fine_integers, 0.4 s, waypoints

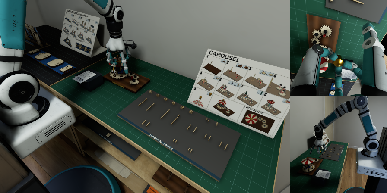R 548 39 176, 0 0 -100, -75 66 0, 21, tips 0 -18 132, 94 -31 143, 11 15 132, -11 15 132, -90 -29 145. Base. Camera -31 -570 644, 61 45 -65, 60 -80 1
54769,3906,17594,-12984,28569,48,2058,0,-1834,13192,9428,-3094,14315,1071,1485,13224,-1101,1451,13243,-8964,-2934,14509,0,0,0

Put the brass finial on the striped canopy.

60808,10868,21249,-19952,24178,100,575,0,-974,12604,9395,-3092,14332,524,805,12724,-532,755,12718,-8954,-2935,14516,2,-4,1
